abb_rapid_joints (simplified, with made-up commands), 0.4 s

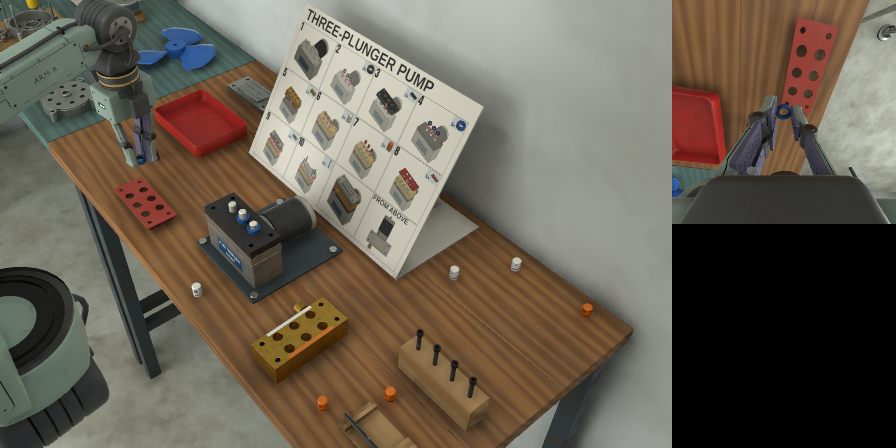R joints -102 98 85 84 -96 -96 93, 515 499 85, 0 2 -100, -97 -25 0, 18. Torso joints 618. Base. Camera 258 -492 826, 41 60 -69, 82 -57 -1
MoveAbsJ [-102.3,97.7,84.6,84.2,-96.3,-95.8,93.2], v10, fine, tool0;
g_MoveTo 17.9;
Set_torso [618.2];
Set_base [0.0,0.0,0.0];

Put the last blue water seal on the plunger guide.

MoveAbsJ [-102.0,100.2,81.2,97.6,-101.2,-97.1,77.5], v300, fine, tool0;
g_MoveTo 10.9;
Set_torso [617.4];
Set_base [-0.1,0.1,0.0];
